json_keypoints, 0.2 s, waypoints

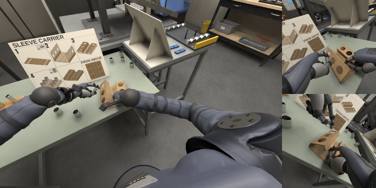R 477 -100 7, 5 7 -100, 100 -3 5, 0, tips 33 78 95, 29 109 122, 6 40 64, -10 37 59, -22 37 54. L 539 3 74, -8 -38 -92, -92 39 -8, 0, tips 32 -78 94, 29 -110 121, 5 -40 64, -10 -37 59, -22 -37 55. Base. Camera 114 -36 534, 56 -31 -77, -48 -88 0
{"right": {"points": [471.0, -108.3, 126.7, 467.2, -100.1, 6.7, 487.2, -100.7, 7.7], "thumb": [32.7, 77.9, 94.9], "index": [28.7, 109.5, 121.8], "middle": [5.5, 39.7, 64.1], "ring": [-9.9, 37.3, 59.1], "little": [-22.0, 37.2, 54.2]}, "left": {"points": [549.2, 48.2, 185.1, 530.0, 6.9, 73.6, 548.3, -1.0, 75.2], "thumb": [32.4, -78.1, 94.3], "index": [29.2, -109.9, 121.1], "middle": [5.2, -40.3, 64.3], "ring": [-9.7, -37.5, 58.8], "little": [-22.0, -37.1, 54.9]}, "base": [0.0, 0.0, 0.000]}

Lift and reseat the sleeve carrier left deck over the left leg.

{"right": {"points": [472.5, -109.0, 113.5, 464.6, -100.0, -6.3, 484.6, -100.5, -6.0], "index": [29.7, 111.4, 121.0], "middle": [5.3, 40.1, 63.6], "ring": [-9.8, 37.7, 58.4], "little": [-21.8, 37.2, 54.1]}, "left": {"points": [539.9, 64.1, 174.4, 520.4, 22.5, 63.1, 537.5, 12.4, 65.7], "thumb": [32.0, -77.8, 94.1], "index": [29.2, -109.7, 121.1], "middle": [5.2, -40.3, 64.2], "ring": [-9.7, -37.5, 58.7], "little": [-22.3, -37.5, 54.6]}, "base": [0.0, 0.0, -0.001]}
